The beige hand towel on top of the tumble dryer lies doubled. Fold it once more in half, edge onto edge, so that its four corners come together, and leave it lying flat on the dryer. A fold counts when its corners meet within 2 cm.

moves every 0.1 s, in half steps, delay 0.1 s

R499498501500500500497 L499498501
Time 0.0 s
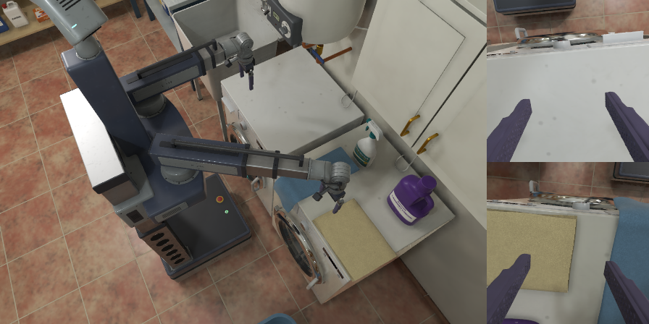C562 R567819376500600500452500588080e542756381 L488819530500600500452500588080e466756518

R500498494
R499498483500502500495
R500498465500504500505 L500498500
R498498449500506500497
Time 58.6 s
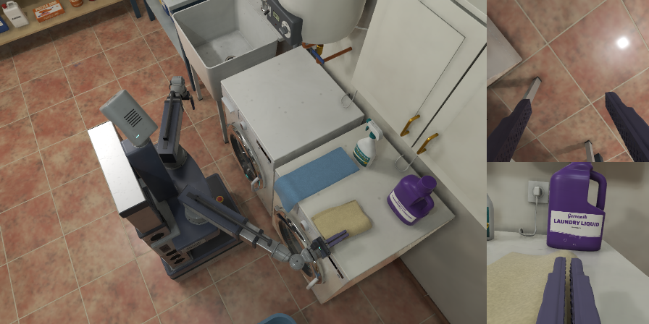C562 R593864361587489548548500412005e517870344 L389933580500600500400500502080e389870555

R491478498505500491500
R487480496504500493500
R476482494504500493500
R467486492503500494500
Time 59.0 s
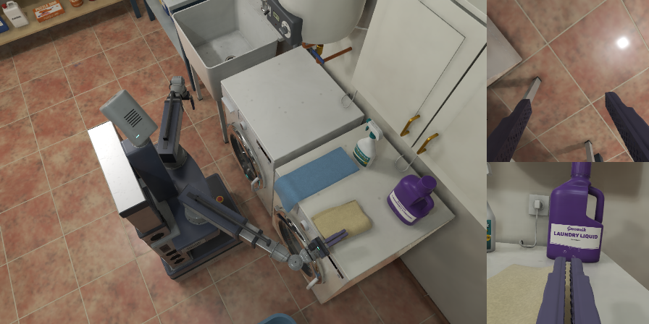C562 R590860360586483547548500412005e515870344 L389933580500600500400500502080e389870555

R457490491
R454492491501500499500
R451496488
R450502487
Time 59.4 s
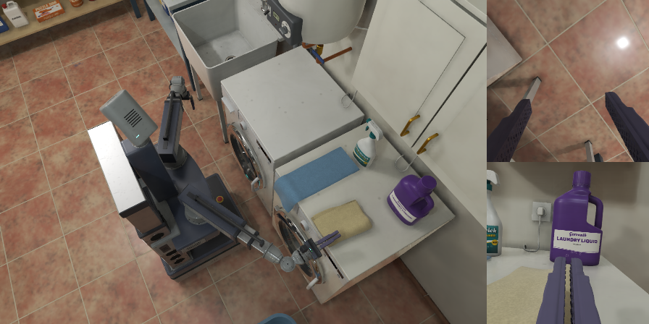C562 R582859358586481547548500412005e509870343 L389933580500600500400500502080e389870555

R450506487497500503500
R450510487497500503500
R451512485497500506500
R453516487496500507500
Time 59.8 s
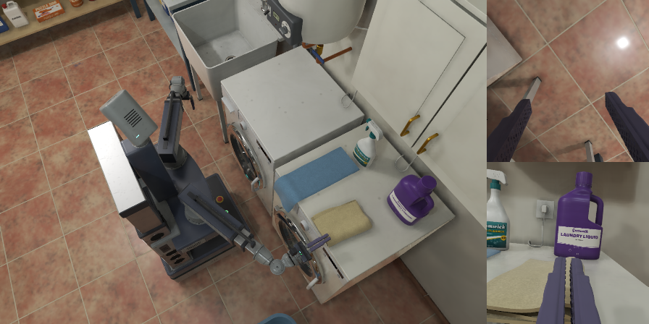C562 R571860355587484547548500412005e499870342 L389933580500600500400500502080e389870555

R453522487495500509500
R451526488495500512500
R454530488494498513500
R460530491494498513500
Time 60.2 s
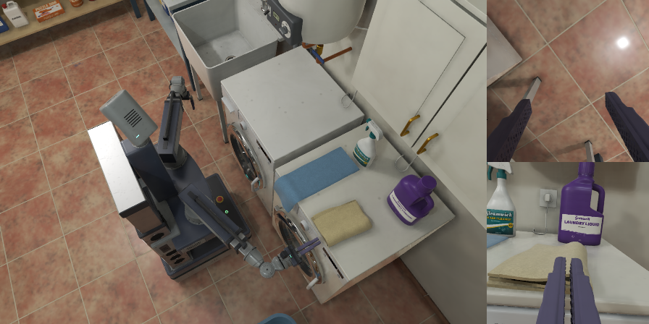C562 R560866352587492548548500412005e488870339 L389933580500600500400500502080e389870555

R466530490492500512500
R467530492492500512500
R471528493495500512500
R478524494495500512500
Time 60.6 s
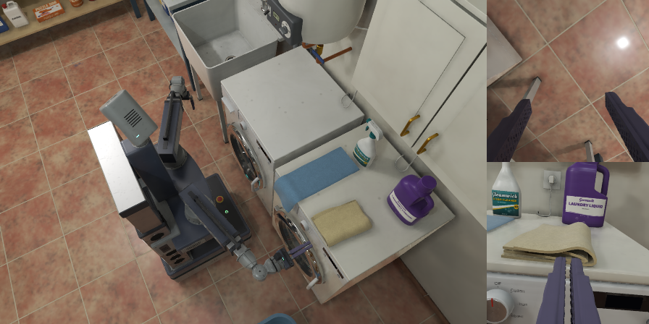C562 R553872350588502548548500412005e482870338 L389933580500600500400500502080e389870555

R487520496495500509500
R493514499
hold
R499502501
